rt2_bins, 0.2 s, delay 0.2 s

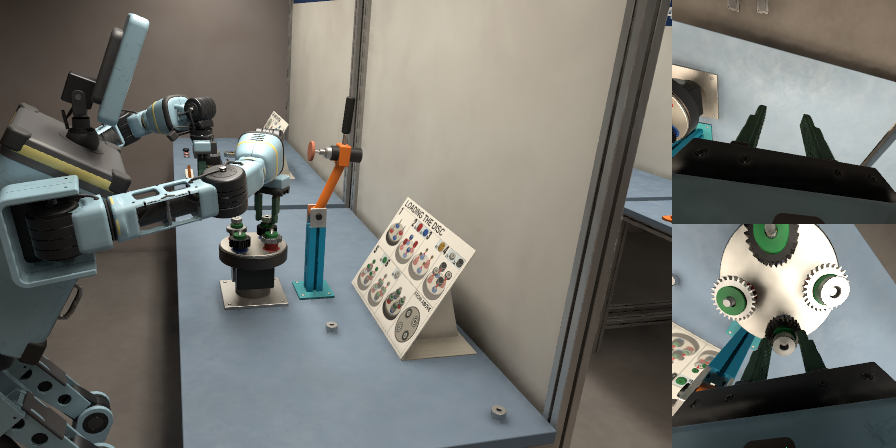R 567 51 210, 0 1 -100, -70 72 1, 38. L 445 327 254, 0 -1 -100, 13 99 -1, 48. Base. Camera 118 -1413 719, 39 86 -32, 92 -39 6

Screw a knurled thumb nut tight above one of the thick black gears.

0 128 128 128 128 128 128 255 128 128 128 128 128 128 143 128 128 128
